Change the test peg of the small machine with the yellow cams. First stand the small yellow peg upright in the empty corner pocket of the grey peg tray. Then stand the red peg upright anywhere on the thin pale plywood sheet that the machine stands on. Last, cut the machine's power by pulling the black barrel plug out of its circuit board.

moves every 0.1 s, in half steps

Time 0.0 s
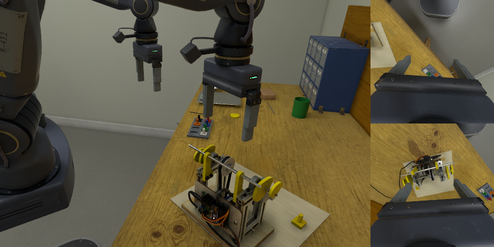C526 R524557366500600500446500584110e450480346 L474562447500600500446500584110e399481459

R497498500500500500460 L497498500
R510498500500508500460
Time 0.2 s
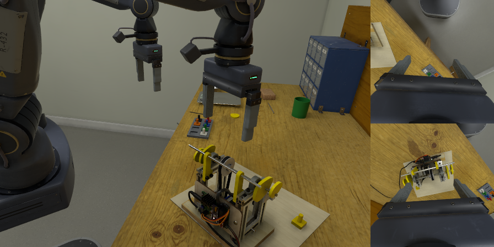C526 R524557366500600500446500584110e450480346 L474562447500600500446500584110e399481459

R533496500500520497460
R551496499500530497460
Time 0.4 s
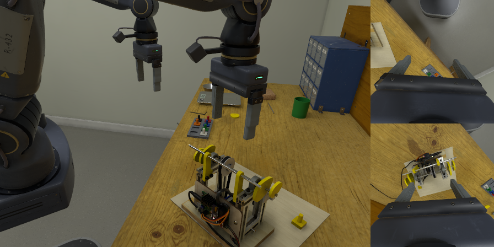C526 R529557365501600500454500589086e452481347 L474562447500600500446500584110e399481459

R562500497500536497460
R566506495500538497460
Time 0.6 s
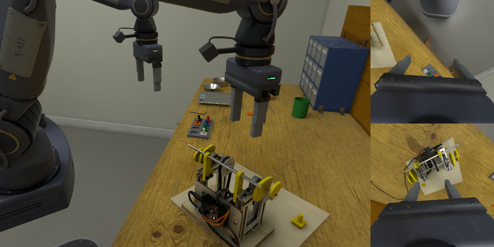C526 R535557365501600500466501594057e457484349 L474562447500600500446500584110e399481459

R566510492500538497468
R564516491499538494500
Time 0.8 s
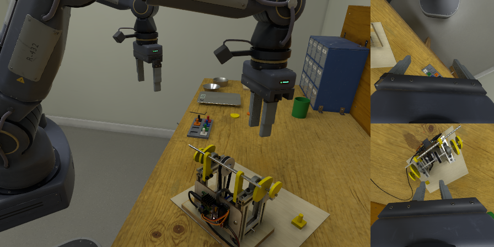C526 R543558364502600499479501598032e463487351 L474562447500600500446500584110e399481459

R564522491499538494500
R559530492500538497500
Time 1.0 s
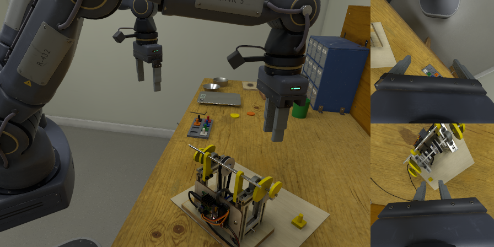C526 R550561363503600499493501600032e469491353 L474562447500600500446500584110e399481459

R553538493500538497500
R546546495499538494500
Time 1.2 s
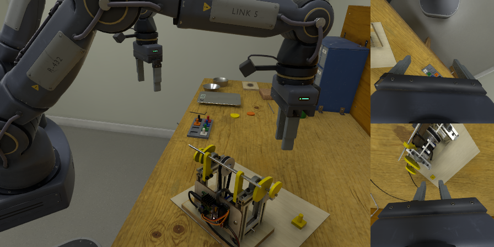C526 R555566362504600498507502600032e474496355 L474562447500600500446500584110e399481459

R540552497499538494500
R534558498501538496500
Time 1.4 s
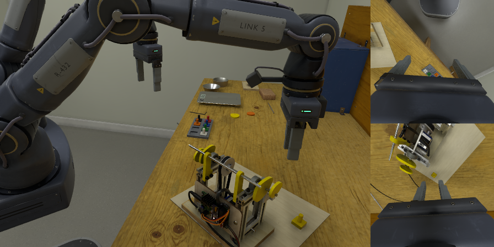C526 R559572362505600498521501598032e478501357 L474562447500600500446500584110e399481459

R532560497500536497500
R530560497500538497500
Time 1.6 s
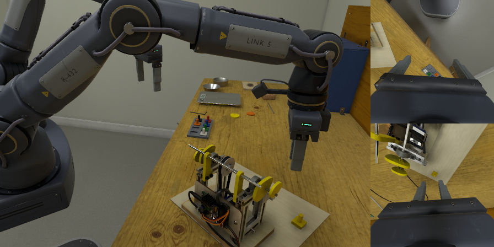C526 R563578362505600497533501594032e482505358 L474562447500600500446500584110e399481459

R528560499501538496500
R525560497499538494500
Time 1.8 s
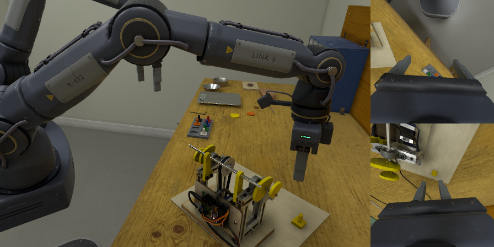C526 R566585362506600496546501589032e485510360 L474562447500600500446500584110e399481459

R524560495498538496500
R521564499500530497500
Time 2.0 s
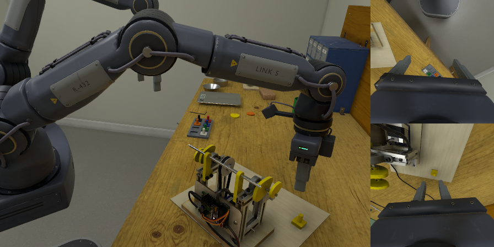C526 R569591361506600495558501582032e488514361 L474562447500600500446500584110e399481459

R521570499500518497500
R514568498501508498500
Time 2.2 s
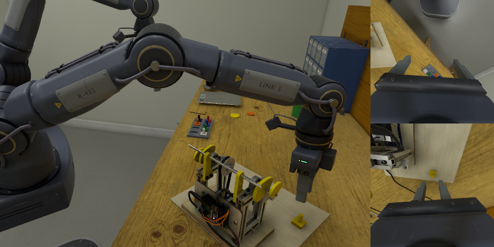C526 R571599361506600494562501578032e490520362 L474562447500600500446500584110e399481459

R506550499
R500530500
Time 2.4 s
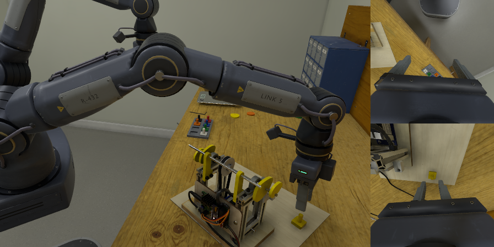C526 R572604361506600495562500578032e492524362 L474562447500600500446500584110e399481459

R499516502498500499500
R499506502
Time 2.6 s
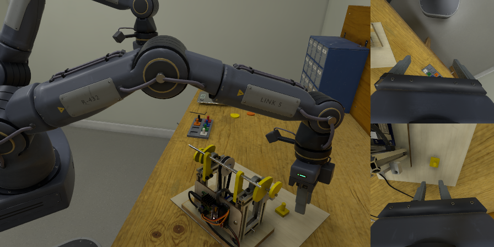C526 R572606361506600494562500578032e492525362 L474562447500600500446500584110e399481459

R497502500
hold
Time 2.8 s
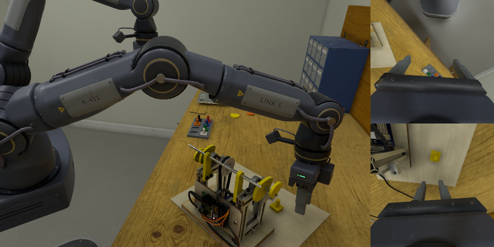C526 R572606361507600494562500578032e492525362 L474562447500600500446500584110e399481459

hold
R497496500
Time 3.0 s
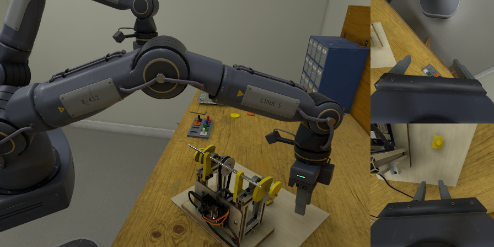C526 R572606361507600494562500578032e492525362 L474562447500600500446500584110e399481459

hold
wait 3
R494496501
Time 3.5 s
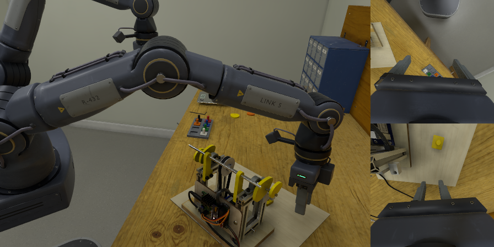C526 R572606361507600494562500578032e492525362 L474562447500600500446500584110e399481459

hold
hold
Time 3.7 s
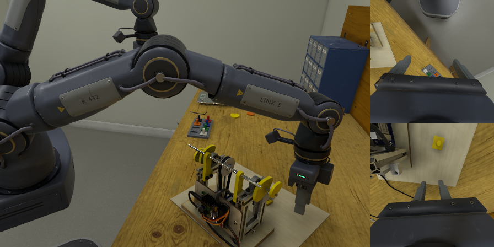C526 R572606361507600494562500578032e492525362 L474562447500600500446500584110e399481459

R497496500
hold
R495494504500504500500
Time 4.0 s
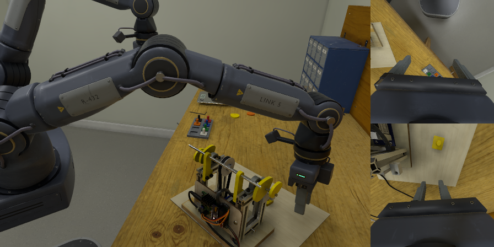C526 R572606361507600494563500578032e492525362 L474562447500600500446500584110e399481459

R484490518502516501500
R471482531505526504500
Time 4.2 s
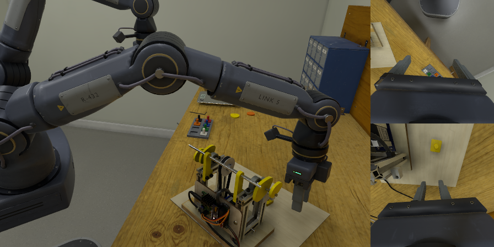C526 R570605363505600495568500573032e492523363 L474562447500600500446500584110e399481459

R467478540505534504500
R464476541505538504500
